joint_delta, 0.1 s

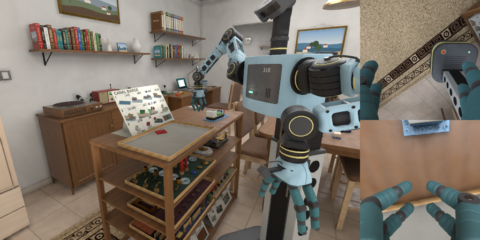R joints 22 142 -79 115 -49 41 23, 135 -595 109, -1 0 -100, -46 89 0, 19, tips 19 -18 131, 19 17 131, -19 17 131, -19 -17 131. L joints 71 101 -91 137 -102 74 -52, 282 343 70, 0 0 -100, 0 -100 0, 112, tips 19 66 131, 19 -66 131, -19 -66 131, -19 66 131. Torso joints 736. Base. Camera 655 675 421, -28 -92 -27, -96 29 -2

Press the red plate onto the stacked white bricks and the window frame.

R429464621508490496650523t500491500i500511500m500511500r500489500 L499501499500500499499500 B500500500
